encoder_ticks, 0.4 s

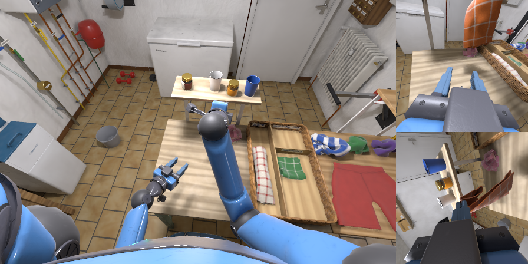R joints -35 18 125 -35 -96 115, 560 -34 433, 81 -13 -57, -57 9 -82, 2. L joints -1 -32 121 51 -33 -56, 424 118 216, 83 -43 -35, -46 -89 1, 46. Torso joints 801. Base. Head 6 54. Camera 103 7 917, 58 6 -81, 10 -99 0
1647,2249,3471,1646,956,3359,2,2042,1689,3421,2630,1674,1412,46,801,0,0,2048,2113,2665

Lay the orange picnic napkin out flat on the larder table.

1613,2278,3422,1591,943,3409,3,1862,1703,3426,2125,1729,1974,46,801,0,0,2048,2113,2665
